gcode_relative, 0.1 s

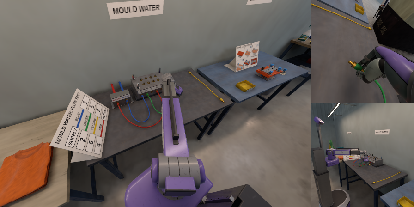R 502 -477 86, 14 -2 -99, -67 -74 -8, 11, tips 16 34 122, 23 62 123, 7 58 123, -8 29 64, -17 31 56. Base. Camera 19 122 808, 53 -40 -75, -60 -80 0

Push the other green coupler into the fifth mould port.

G91 G1 X10.3 Y11.2 Z1.7 A0.6 B-0.1 C5.1 S0.0
M100 (thumb) 0.1 2.2 -1.0
